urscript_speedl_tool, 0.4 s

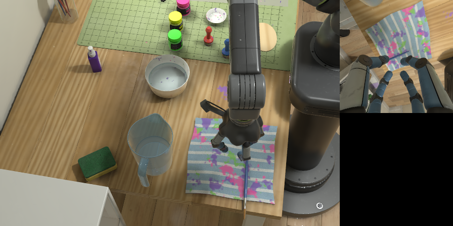R 110 1067 519, 0 100 0, 97 0 24, 41, tips 0 -33 147, 24 0 147, 0 24 147, -24 0 147. Camera 1226, -5 86 50, 100 6 0

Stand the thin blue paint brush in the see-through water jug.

speedl(in_tool([-0.096, 0.016, 0.087, 0.00, -0.02, -0.71]), a=5)
rq_move(235)
set_thumb([0.000, 0.030, -0.012])
set_index([-0.045, 0.000, -0.020])
set_middle([0.000, -0.045, -0.020])
set_ring([0.045, 0.000, -0.020])
